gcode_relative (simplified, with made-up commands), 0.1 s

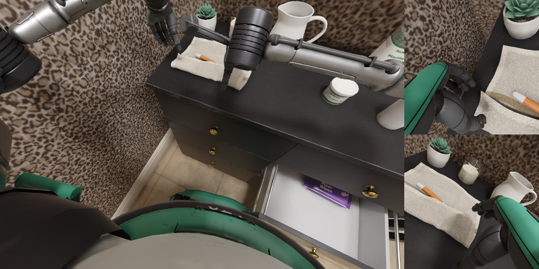R 496 34 940, 18 13 -97, 97 -17 16, 96, tips 15 -12 123, 21 106 124, 4 107 125, -13 107 122, -28 104 102. L 615 245 916, -8 -23 -97, -76 -62 21, 52, tips 15 -13 124, 21 -80 125, 4 -80 125, -12 -80 122, -28 -81 109. Base. Head 14 55. Camera 132 18 1250, 43 14 -89, 24 -97 -4

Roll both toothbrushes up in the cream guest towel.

T2 G91 G1 X1.4 Y-0.6 Z-6.8 A0.0 B0.4 C0.3 S43.9
T2 M100 (thumb) 0.0 -1.0 0.0
T2 M100 (index) 0.3 1.7 0.0
T2 M100 (middle) 0.0 1.6 0.0
T2 M100 (ring) 0.0 1.1 0.0
